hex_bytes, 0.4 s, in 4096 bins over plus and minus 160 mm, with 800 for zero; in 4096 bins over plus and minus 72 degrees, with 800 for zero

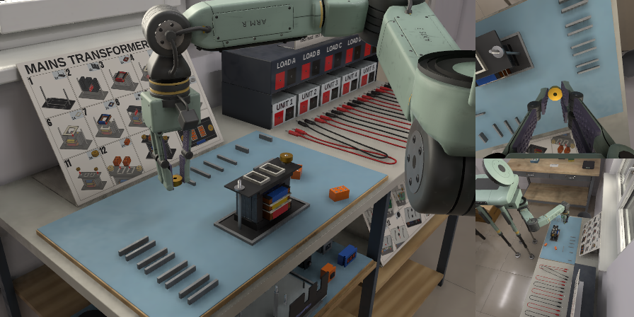R -110 393 741, -1 100 1, -88 0 -48, 22. Base. Camera 512, 0 44 90, 100 0 0

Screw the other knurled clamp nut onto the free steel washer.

A5F53D6947F8801521FF7800800800
